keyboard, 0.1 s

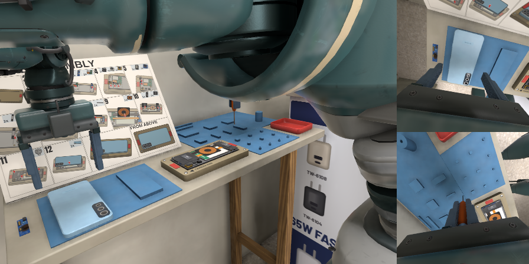R 98 165 750, 0 100 0, 37 0 -93, 15. L -244 197 414, 0 100 0, 80 0 61, 92. Base. Camera 271, -2 31 95, 100 6 0

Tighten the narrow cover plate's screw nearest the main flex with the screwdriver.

R> a8 s12 q3 x15
